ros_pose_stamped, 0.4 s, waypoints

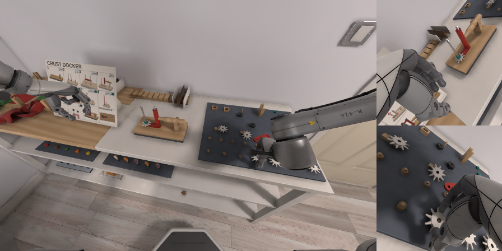R 436 -294 22, 0 0 -100, 95 -31 0, 17, tips 16 26 122, 18 71 126, 7 47 80, -11 43 71. L 511 406 204, 0 0 -100, -78 62 0, 30, tips 15 -28 135, 26 -74 136, 7 -74 135, -11 -44 71. Base. Head 0 46. Camera 134 1 530, 70 0 -72, 0 -100 0
right_pose: {position: {x: 0.4364, y: -0.2944, z: 0.0220}, orientation: {x: -0.810, y: -0.586, z: 0.000, w: 0.000}}
right_gripper: {position: 0.0171}
right_thumb: {thumb_x: 0.0156, thumb_y: 0.0256, thumb_z: 0.1223}
right_index: {index_x: 0.0177, index_y: 0.0710, index_z: 0.1257}
right_middle: {middle_x: 0.0069, middle_y: 0.0468, middle_z: 0.0802}
right_ring: {ring_x: -0.0107, ring_y: 0.0431, ring_z: 0.0710}
left_pose: {position: {x: 0.5108, y: 0.4061, z: 0.2037}, orientation: {x: 0.434, y: -0.901, z: 0.001, w: 0.000}}
left_gripper: {position: 0.0299}
left_thumb: {thumb_x: 0.0147, thumb_y: -0.0276, thumb_z: 0.1347}
left_index: {index_x: 0.0255, index_y: -0.0737, index_z: 0.1359}
left_middle: {middle_x: 0.0067, middle_y: -0.0735, middle_z: 0.1354}
left_ring: {ring_x: -0.0109, ring_y: -0.0437, ring_z: 0.0710}
base: {forward: 0.0000, left: 0.0000, turn_left: 0.000}
head: {pan: 0.002, tilt: 0.797}

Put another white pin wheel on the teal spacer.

right_pose: {position: {x: 0.4365, y: -0.2941, z: 0.0247}, orientation: {x: -0.810, y: -0.586, z: 0.000, w: 0.001}}
right_gripper: {position: 0.0021}
right_thumb: {thumb_x: 0.0163, thumb_y: 0.0303, thumb_z: 0.1217}
right_index: {index_x: 0.0187, index_y: 0.0620, index_z: 0.1237}
right_middle: {middle_x: 0.0068, middle_y: 0.0475, middle_z: 0.0803}
left_pose: {position: {x: 0.5109, y: 0.4063, z: 0.2036}, orientation: {x: 0.434, y: -0.901, z: 0.002, w: 0.000}}
left_gripper: {position: 0.0298}
left_thumb: {thumb_x: 0.0149, thumb_y: -0.0276, thumb_z: 0.1347}
left_ring: {ring_x: -0.0109, ring_y: -0.0438, ring_z: 0.0710}
base: {forward: 0.0001, left: 0.0002, turn_left: 0.000}
head: {pan: 0.003, tilt: 0.797}
